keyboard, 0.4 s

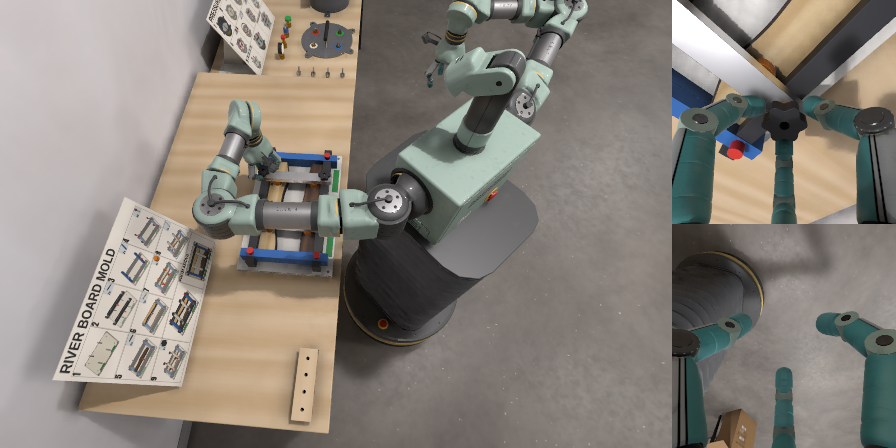R 345 832 939, 0 100 0, 91 0 41, 64, tips 0 -40 147, 35 20 147, -35 20 146. L -242 900 624, 0 100 0, -37 0 -93, 39, tips 0 27 147, 24 -14 147, -24 -14 147. Base. Camera 1002, -1 90 43, 100 1 0

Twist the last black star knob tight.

R> x1 L> x23 thumb 0 -6 -2 index -7 4 -3 middle 8 4 -3
